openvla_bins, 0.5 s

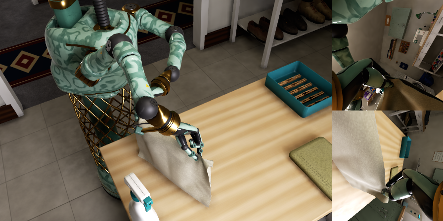R 82 124 792, 37 92 9, 72 -35 60, 0, tips 14 38 103, 13 51 105, 6 38 53. L -85 24 899, -21 97 -13, 58 23 78, 0, tips 8 -33 105, 14 -42 105, 5 -38 53. Camera 1626, -6 -68 -73

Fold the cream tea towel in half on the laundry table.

166 127 187 104 125 144 0 129 129 128 128 128 128 128 128 128 166 126 186 155 122 153 0 129 123 126 129 132 126 128 128 128
